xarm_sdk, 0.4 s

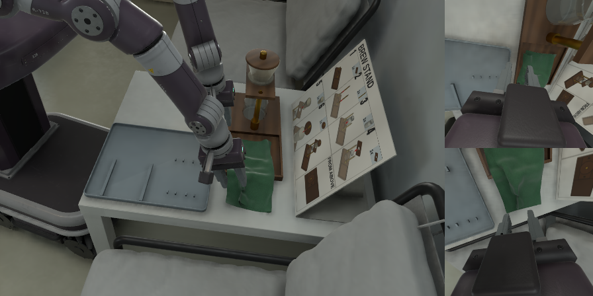R 619 -81 89, 32 12 -94, 92 22 34, 36. L 524 91 99, 19 13 -97, 95 23 22, 31. Base. Camera 743 -652 844, -18 65 -74, 94 34 6
right.set_servo_cartesian([618.9, -80.6, 89.0, 160.2, -2.5, 104.2])
right.set_gripper_position(329)
left.set_servo_cartesian([524.4, 91.1, 99.1, 167.2, -4.7, 105.0])
left.set_gripper_position(277)
base.move(0.0, 0.0, 0.0)

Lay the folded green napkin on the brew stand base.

right.set_servo_cartesian([625.5, -77.6, 98.1, 162.2, -6.4, 91.9])
left.set_servo_cartesian([500.3, 105.9, 126.3, 167.9, -2.9, 98.3])
left.set_gripper_position(307)
